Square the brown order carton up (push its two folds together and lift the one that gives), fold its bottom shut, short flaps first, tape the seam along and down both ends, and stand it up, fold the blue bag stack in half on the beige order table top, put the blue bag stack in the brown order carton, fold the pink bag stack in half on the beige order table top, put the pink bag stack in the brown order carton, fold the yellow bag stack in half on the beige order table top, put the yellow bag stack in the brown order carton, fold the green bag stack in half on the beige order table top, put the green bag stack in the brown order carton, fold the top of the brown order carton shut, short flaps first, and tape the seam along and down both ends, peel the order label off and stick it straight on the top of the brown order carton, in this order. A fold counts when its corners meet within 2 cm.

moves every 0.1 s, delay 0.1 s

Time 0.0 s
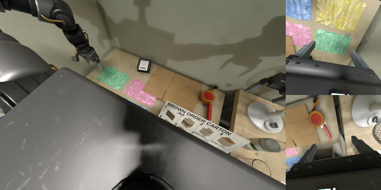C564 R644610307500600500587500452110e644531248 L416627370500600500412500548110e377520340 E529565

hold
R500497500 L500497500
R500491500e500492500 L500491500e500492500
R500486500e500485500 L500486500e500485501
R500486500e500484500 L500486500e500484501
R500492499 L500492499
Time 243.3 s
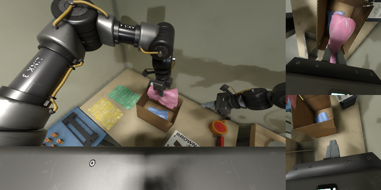C555 R586628325450582529550500587000e656552257 L525614333515598492550500587015e455529333 E500556

L500562499e510541504
L501561500e509541502
L500561500
L499560500
L499559500
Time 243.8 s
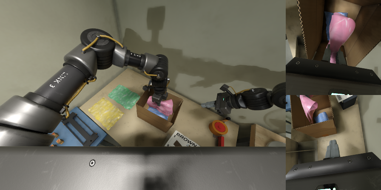C555 R586628324450582529550500587000e656552256 L525646333514599491550501587015e459550334 E500556

L500559500
L501553503
L503544506
L505537509
L506534510
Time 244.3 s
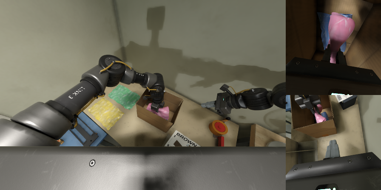C555 R586628324450582529550500587000e656552257 L526671335514599491550501587015e465570330 E500556

L506532510e514530485
L505530510e513531484
L503520507e509522488
hold
hold
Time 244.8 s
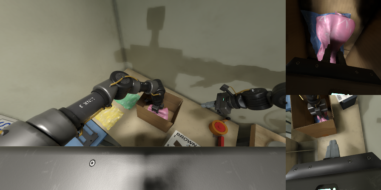C555 R586628324450582529550500587000e656552257 L528683339514599491550500587015e471581324 E500556

hold
hold
hold
L499500500
hold
L499500500
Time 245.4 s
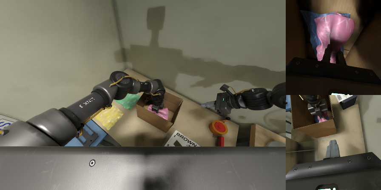C555 R586628324450582529550500587000e656552257 L528683339514599491550500587015e470581324 E500556

hold
hold
L500500500500500500530
hold
hold
hold
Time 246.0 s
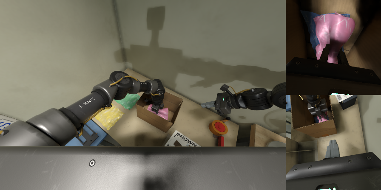C555 R586628324450582529550500587000e656552257 L528683339514599491550500587039e470581324 E500556

hold
hold
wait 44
L499488499500500500505
L499467498
L498450498
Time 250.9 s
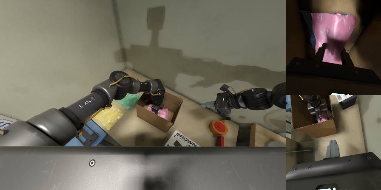C555 R586628324450582529550500587000e656552257 L528680339515599491550500587050e468577327 E500556

L498445498
L498444498
L499444498e490461511
L499444498e490460508
L499445497e492463506
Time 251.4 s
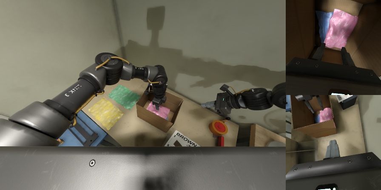C555 R586628324450582529550500587000e656552257 L527652338515599492550500587050e461558333 E500556

L498445497e493464505
L498444497e493462503
Re501498501 L499456498
L499478499
L500495500
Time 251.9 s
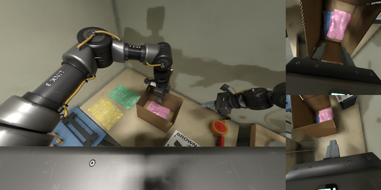C555 R586628325450582529550500587000e656552257 L527626337515599492550500587050e458543335 E500556

hold
hold
hold
L481499496501511500500
L463499493502523500500
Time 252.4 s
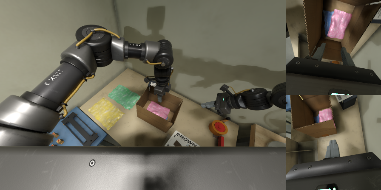C555 R586628324450582529550500587000e656552257 L527626337514599491551500586050e456543335 E500556

L452498492503529500500
L451499492503529501500
L452499492503529501500
L454499492503529501500
L454498491503529501500
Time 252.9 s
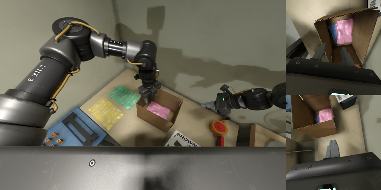C555 R587628324450582529550500587000e657552257 L503626333509599491586497551050e437538337 E500556

L453498491503529501500
L453499492503529501500e466487497
L453499493503529501500
L453499492502529501500
L454500492503529501500
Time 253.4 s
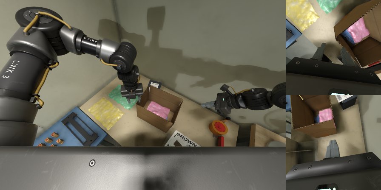C555 R586628324450582529550500587000e656552257 L480625329504600494600496502050e419532336 E500556

L453505492503529501500
L453511493503528501500
L452524493502527501500
L455537493502524501500
L464550494502518501500e475537495
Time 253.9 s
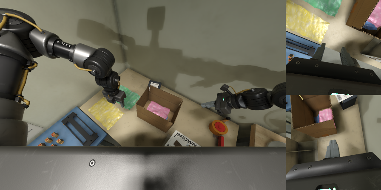C555 R586628325450582529550500587000e656552257 L455632325501600498588498453050e399538332 E500556

L475556495501511500500
L482561497501506500500
L485562497501503500500
L485563497501502500500
L486558498501502500500e494542490
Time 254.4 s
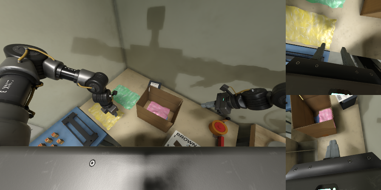C555 R586628324450582529550500587000e656552257 L444662322500600499580500440050e391563328 E500556

L491537499
L497515500
hold
hold
hold
